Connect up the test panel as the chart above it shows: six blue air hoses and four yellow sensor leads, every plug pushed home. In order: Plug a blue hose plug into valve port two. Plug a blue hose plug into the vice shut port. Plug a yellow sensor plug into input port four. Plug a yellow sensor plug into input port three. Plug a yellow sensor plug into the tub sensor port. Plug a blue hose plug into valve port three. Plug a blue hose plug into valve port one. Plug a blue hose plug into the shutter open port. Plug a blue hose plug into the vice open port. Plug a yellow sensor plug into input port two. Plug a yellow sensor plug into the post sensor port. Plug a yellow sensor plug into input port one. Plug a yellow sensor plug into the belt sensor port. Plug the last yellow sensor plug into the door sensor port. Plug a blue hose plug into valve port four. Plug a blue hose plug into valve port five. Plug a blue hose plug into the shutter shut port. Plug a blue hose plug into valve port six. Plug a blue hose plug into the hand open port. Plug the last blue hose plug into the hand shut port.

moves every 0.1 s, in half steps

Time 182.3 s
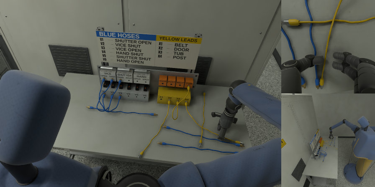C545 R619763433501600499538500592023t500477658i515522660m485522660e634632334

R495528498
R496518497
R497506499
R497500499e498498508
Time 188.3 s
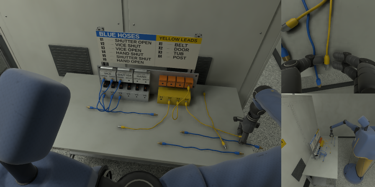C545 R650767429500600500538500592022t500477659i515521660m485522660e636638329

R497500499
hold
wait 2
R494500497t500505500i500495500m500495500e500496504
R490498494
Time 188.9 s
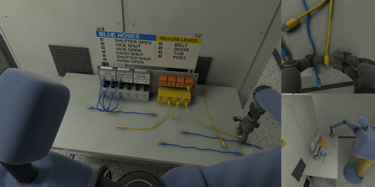C545 R649767429500600500538500592021t500478658i515521660m485521660e636637329

R490498494
Rt500503500i500495500m500495500
Rt500503500i500495500m500500501
Rt500498500m500501500
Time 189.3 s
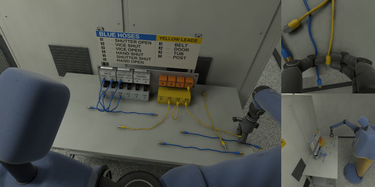C545 R649767428500600500538500592011t500482659i515515660m485516660e636637329

Ri500499500m500501500
Rt500506496i500495497m500493497
Rt500514492i500490494m500487494
Rt500519489i500486492m500483492
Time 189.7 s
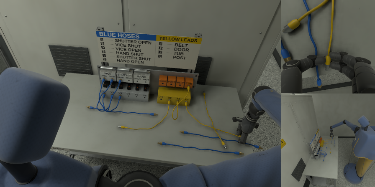C545 R648767428500600500538500592008t500484657i515512659m485515659e636637328

Ri500486492
hold
Rt500513493i500488494m500487493
R499494498t500511495i500490495m500489495
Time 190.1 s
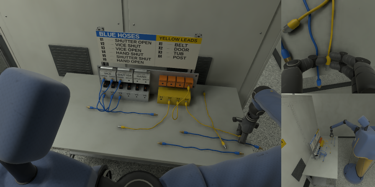C545 R648767428500600500538500592006t500485656i515512659m485514660e636637328

R497478499
R492460502500498500500
R469436514500490500500
R444420530500480500500
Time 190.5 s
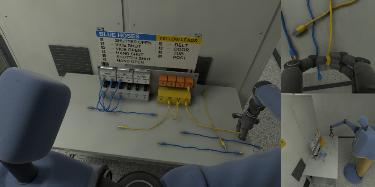C545 R645757430500600500534500594006t500485657i515512660m485514660e636635327

R424408544500472500500t500513493i500488494m500487493e489468533
R413404549500468500500t500515492i500487493m500486492e485464544
R408406552498466501500t500516491i500485492m500484492e481460553
R406414553498466501500t500517490i500484491m500484491
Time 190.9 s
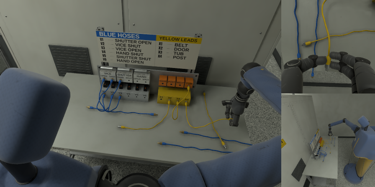C545 R627738441500600501510499599006t500486657i515512660m485514660e634627333

R398430555498460501500m500483491
R392446556500454500500
R390462557499444498500e464460576
R387470557499436498500e455442581
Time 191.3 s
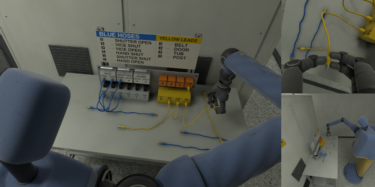C545 R605729453501600501474500596005t500486657i515512660m485514660e628619347

R389474556500430500500e453448580
R392478552500428500500e454466575
R393482551500426500500e452478576
R393486554500426500500e450480575
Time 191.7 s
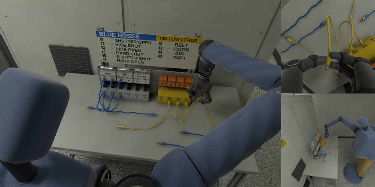C545 R582725465502600501428501569005t500486657i515512660m485514660e618610364

R393490554502426499500e447482574
R391494555503426501500e443484574
R391500555501430502500
R394506555503436501500e441508575
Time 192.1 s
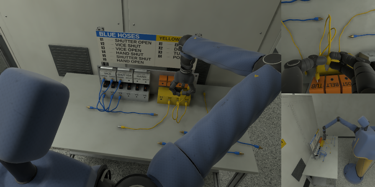C545 R559725478501600502403500523005t500486657i515512660m485514660e605605380

R410516553502454499500
R437524548503474501500
R466524539503488501500
R492518527t500515491i500486492m500485491
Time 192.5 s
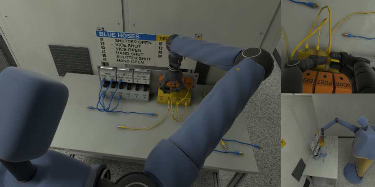C545 R548730488501600502400501504005t500486657i515512660m485514660e595608392

R501508515t500515492m500485492
Rt500512494i500489494m500488494
hold
hold
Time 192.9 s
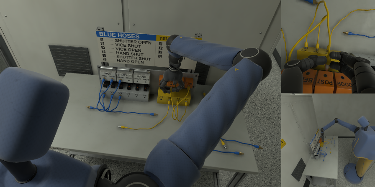C545 R549731489500600503400500505006t500485657i515512660m485514661e594609394

hold
hold
R498498496
hold
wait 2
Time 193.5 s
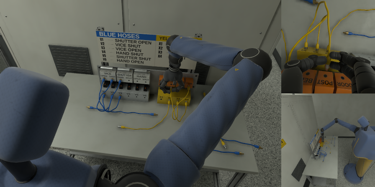C545 R549731489500600503400500505006t500485657i515512660m485514661e595609394

hold
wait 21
R498496505498500501500
R500496513496500500500
R502496520496500500500
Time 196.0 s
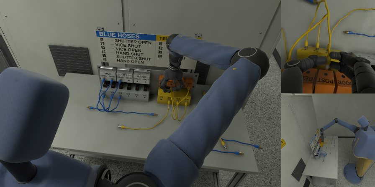C545 R549731491500600501400500505006t500485657i515512660m485514661e593609395

R499496519496502500500
R500496513
R499496507
R499494507
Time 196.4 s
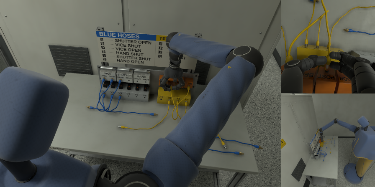C545 R550731494500600499400500506006t500485657i515512660m485514661e590610398

R498494508
R498496508
R499498507
Rt500513493i500487493m500487493
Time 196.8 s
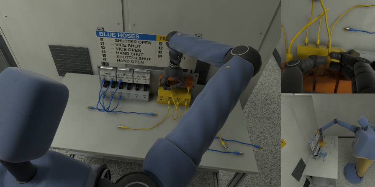C545 R550731496500600499400500506006t500485657i515512660m485514661e589610399

R499496503t500515492i500486492m500485492
Rt500517490i500485491m500484491
Ri500484490m500483490
Rt500517490
R498496501
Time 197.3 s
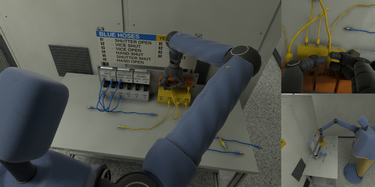C545 R550731496500600500400500506005t500486657i515512660m485515661e589610399

R498496505
R499496512
R500496516
R500496521
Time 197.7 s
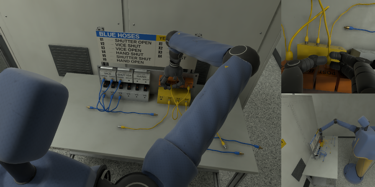C545 R550731497500600500400500506005t500486657i515513660m485515661e588610400

hold
R499496514
hold
hold
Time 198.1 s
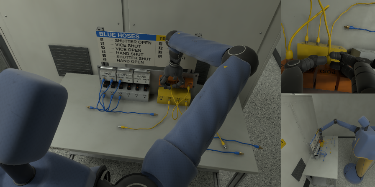C545 R550731498500600500400500506005t500486657i515513660m485515661e587611401

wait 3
R498496505e492498507
R497496499
R497496495
R496496493
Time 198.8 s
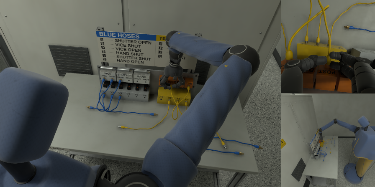C545 R550731497500600500400500506005t500486657i515512660m485514661e588610400

R496496493
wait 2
Rt500515491i500486492m500485491
Rt500506496i500495496m500494495
Rt500495500i500505499m500503498
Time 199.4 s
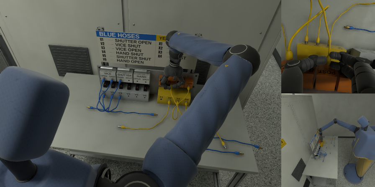C545 R550731497500600500400500506006t500486657i515513660m485515661e588610400

Rt500491502i500509500m500507499
Rt500491502i500509500m500507500
Rt500493502m500506501
R497498499t500498500i500502500m500502500
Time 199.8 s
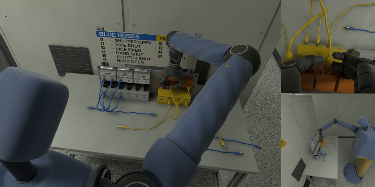C545 R550731496500600500400500506023t500476659i515521660m485521660e588610400

hold
Rt500501500
hold
hold
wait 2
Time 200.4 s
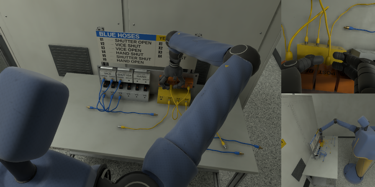C545 R550731497500600500400500506023t500477659i515522660m485522660e588610400

hold
R498490496
R497480495
R501468490500498500500
R507460483500496500500
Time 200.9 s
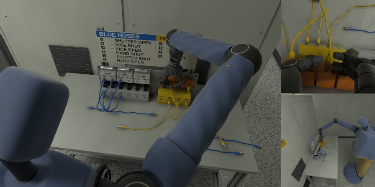C545 R550728496500600500400500505023t500477659i515522660m485522660e589608399

R522464465500486500500
R540476444500466500500e538478457
R555490429500446500500
R561496424498430501500
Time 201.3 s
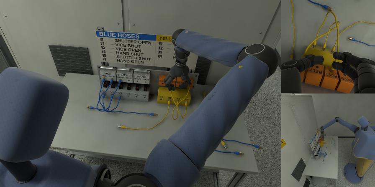C545 R558723486500600500402500482023t500477659i515522660m485522660e597603388

R559498425497418499500
R557500428499412498500e542482443
R553502430500410500500e539482442
R555502429498410501500e540488440
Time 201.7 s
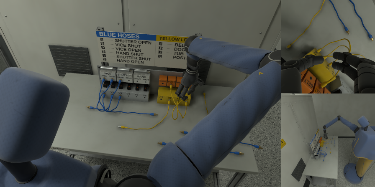C545 R571724471500600500431500427023t500477659i515522660m485522660e607598374

R557506428498410501500e538494441
R556508431500410500500e535494442
R555514429499408498500
R555520429499408498500
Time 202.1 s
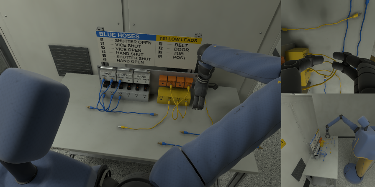C545 R583726456500600500491500400023t500477659i515522660m485522660e616596360

R553526430500410500500e533508443
R553530430500412500500e531510444
R553532430500412500500e533522443
R552536433500414500500e538540441
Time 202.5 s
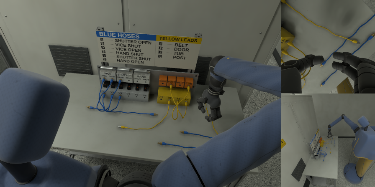C545 R595733441500600500554500416023t500477659i515522660m485522660e623598347

R553536435499416498500e541552437
R551536434499416498500e538554436
R551534431499416498500e535554434
R552534433500418500500e533554430
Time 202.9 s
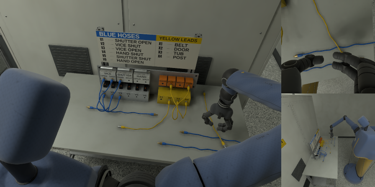C545 R607741427500600500593500463023t500477659i515522660m485522660e631609331

R553536430500424500500e531562427
R551536431500438500500e531580422
R547532440499456498500e526586427
R536524453499476498500e516564446
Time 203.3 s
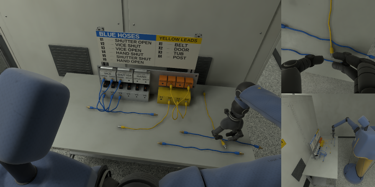C545 R618749414500600500600500509023t500477659i515522660m485522660e638624314

R522514470499490498500e508542468
R507502487e502520487
R500498496e500502500
Re500500504
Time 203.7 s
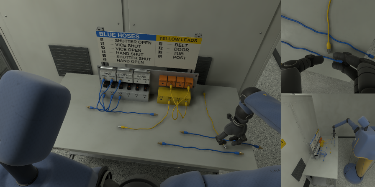C545 R621752410500600500599500514023t500477659i515522660m485522660e639630309

hold
R498498496500500500500
hold
R496500502
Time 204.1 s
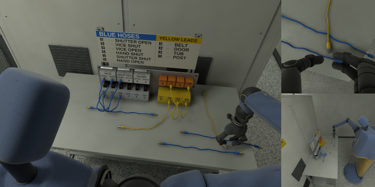C545 R621752410500600500599500513023t500477659i515522660m485522660e639630309

R495510512e497504520
R494522522500498500500e497512529
R491532530e496516539
R491538530502498499500e496518539
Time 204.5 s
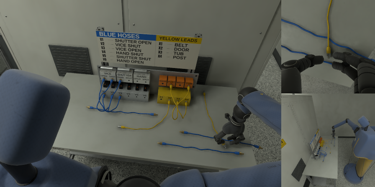C545 R620757414500600499599500514023t500477659i515522660m485522660e638631315

R493542520502498499500
R488536507
R476524497e499518510
R469510494504500498500e499522503
